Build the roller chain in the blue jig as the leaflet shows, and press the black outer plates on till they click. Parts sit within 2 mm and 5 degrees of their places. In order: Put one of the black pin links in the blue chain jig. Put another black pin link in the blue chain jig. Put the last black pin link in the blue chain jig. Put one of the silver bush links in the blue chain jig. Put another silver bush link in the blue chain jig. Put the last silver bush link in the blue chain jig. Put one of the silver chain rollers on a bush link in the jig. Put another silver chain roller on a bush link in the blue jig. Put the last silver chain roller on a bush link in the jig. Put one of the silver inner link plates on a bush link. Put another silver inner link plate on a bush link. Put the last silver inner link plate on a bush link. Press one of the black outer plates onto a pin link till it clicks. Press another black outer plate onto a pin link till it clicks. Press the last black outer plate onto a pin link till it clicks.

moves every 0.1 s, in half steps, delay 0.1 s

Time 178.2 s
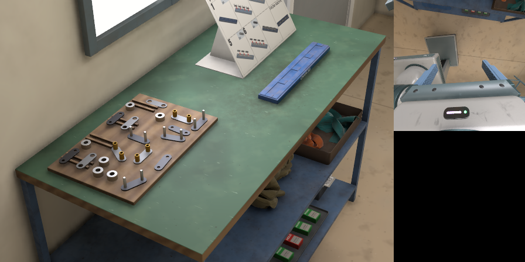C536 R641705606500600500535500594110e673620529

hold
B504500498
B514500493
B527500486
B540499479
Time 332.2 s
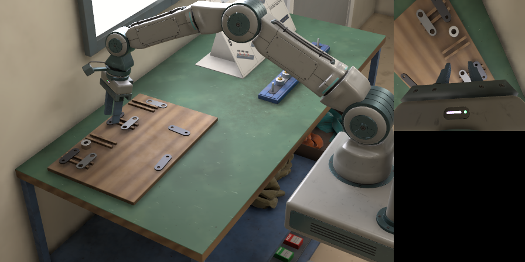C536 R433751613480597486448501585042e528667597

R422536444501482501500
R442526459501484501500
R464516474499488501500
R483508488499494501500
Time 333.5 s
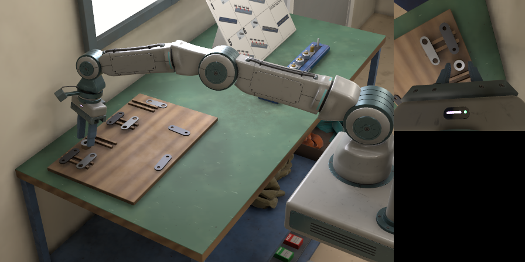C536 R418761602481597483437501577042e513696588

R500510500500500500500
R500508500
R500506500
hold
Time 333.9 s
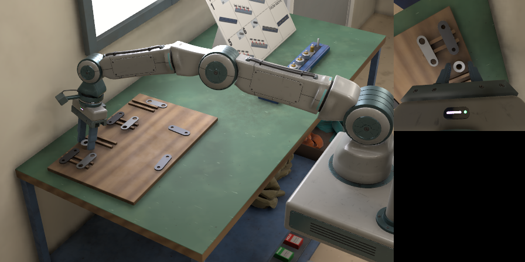C536 R418764602481597483437501577042e514696589

hold
R500500500500500500476
hold
hold
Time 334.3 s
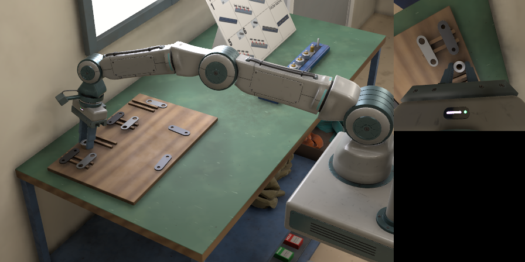C536 R418764602481597483437501577028e514696589

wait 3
R500492500
R503482500
R507464504500502500500
R515446513500506500500
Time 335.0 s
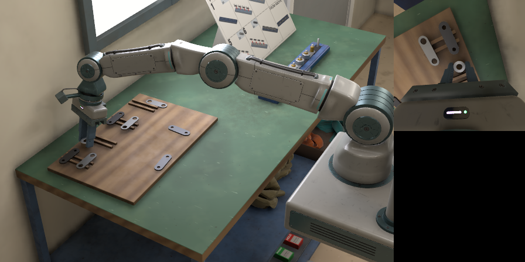C536 R418762602481597483437501577028e514695589

R536438529500512500500
R558440544500516500500
R578454556499516501500
R588474563500516500500
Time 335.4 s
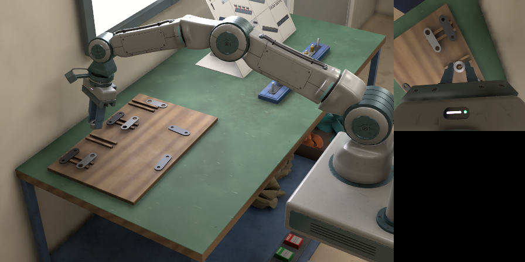C536 R429749610479597486445500584028e524672595

R592490567499518499500
R592496567499518499500e557436523
R590498566500518500500
R589498564500516500500
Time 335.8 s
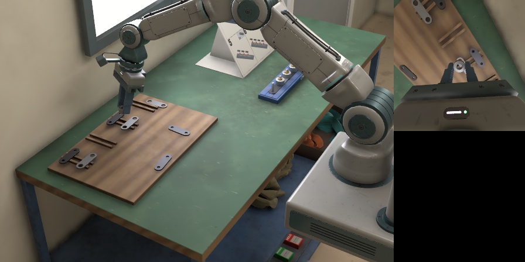C536 R449747624477597488456500590028e537657600

R590500566500516497500
R590500566500516497500
R589498564500518500500
R589498564500518500500
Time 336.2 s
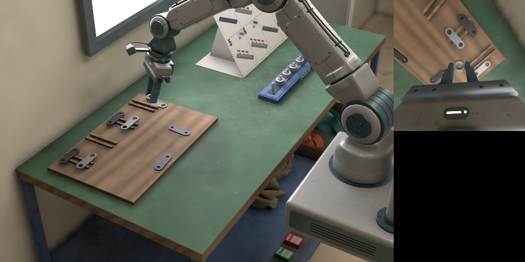C536 R468747638476597491468500595028e549649605

R590498566500518500500
R589500564500516500500
R590500566499516499500
R590500566499518499500
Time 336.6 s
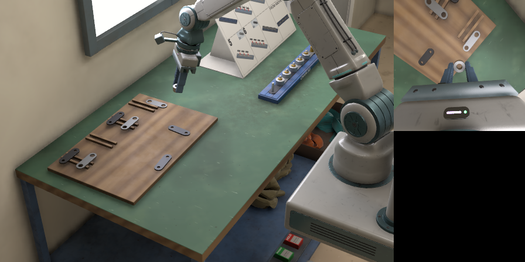C536 R484747650475597494478500598028e557645608

R589500564500518500500
R589498564501516499500
R590498563501516499500
R589500564500518500500
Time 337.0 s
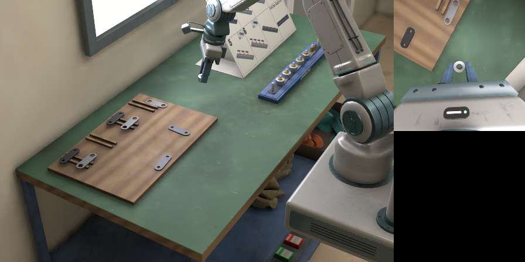C536 R506747666475597498492500600028e569642612

R589500564500518500500
R590500566500516500500
R589498564500516500500
R589498564500518500500
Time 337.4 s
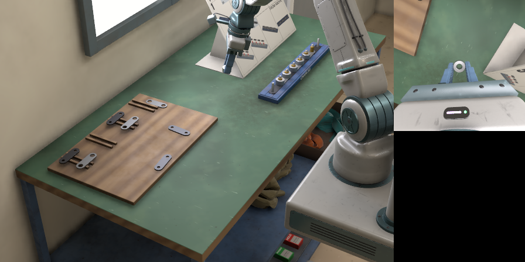C536 R525747680475597501505500600028e578642617

R589500564500518500500
R589500564501518499500
R589500564501518499500
R588500563500516500500
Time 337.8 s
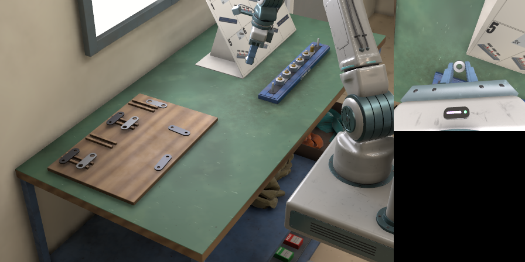C536 R543747694475597504518500598028e585644622

R589500564500516500500
R590500566500518500500
R589500564500518500500
R589500564501516499500
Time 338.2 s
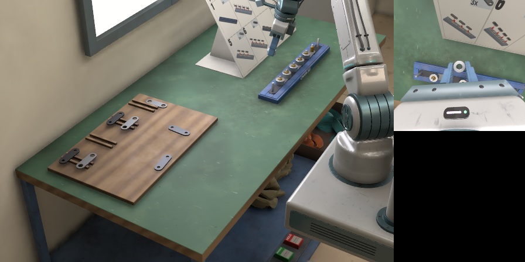C536 R562747708476597507531501595028e592649628

R589500564501516499500
R588500563500518500500
R586502564500518500500
R586506564501516499500
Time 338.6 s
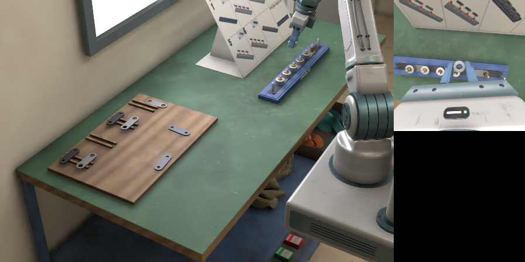C536 R581748722477597510542501591028e599656635

R579514557501516499500
R565518548500516500500
R543516531500514500500
R525510518501508499500
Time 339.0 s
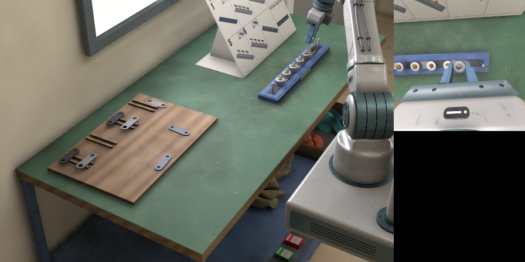C536 R595751732479597512551501586028e604664640

R508502506501504499500
R501500501
hold
hold
R500502500
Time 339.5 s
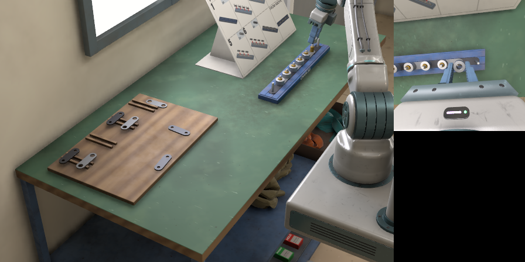C536 R597751733480597513554500584028e605667642

R500506500
R501510499
R501510499
R500510500
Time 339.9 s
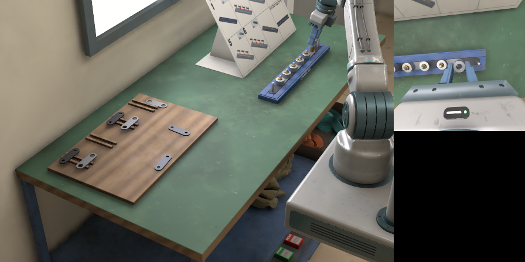C536 R597753733479597513554500584028e605667642

R500510500
R500510500
R500508500
R499506499
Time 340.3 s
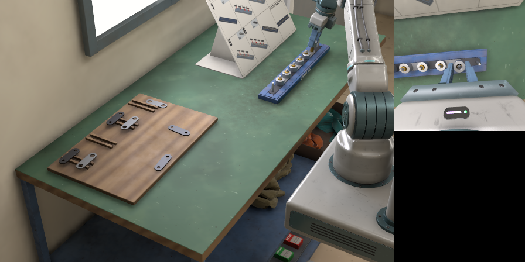C536 R597755733479597513554500584028e605668643

R499504499
R499506499
R500510500
R500512500
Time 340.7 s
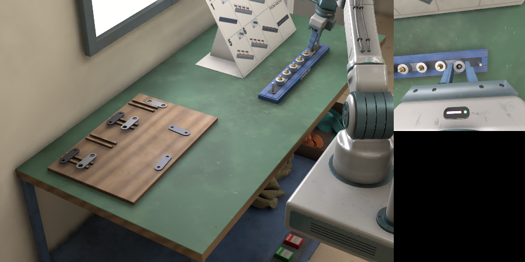C536 R597757733479597513554500584028e605669643

R500510500
R501510499
R501510499
R500510500
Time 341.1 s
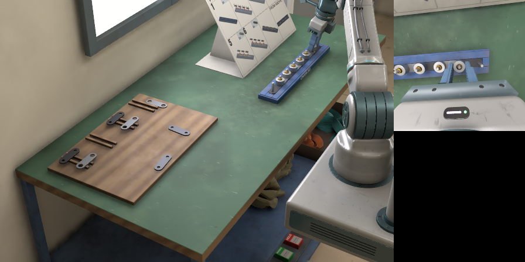C536 R597759733479597513554500584028e605670643

R500508500
R500506500
hold
hold
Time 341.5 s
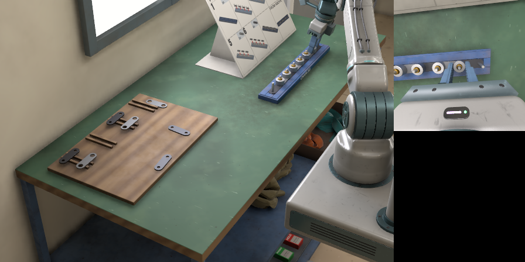C536 R597761733479597513554500584028e605671644

hold
hold
R500500500500500500514
R500500500500500500511
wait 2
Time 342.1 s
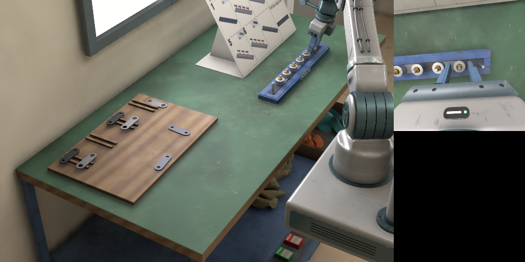C536 R597761733479597513554500584039e605671644

R499494499
R499484499
R497468497
R492448494499500499500
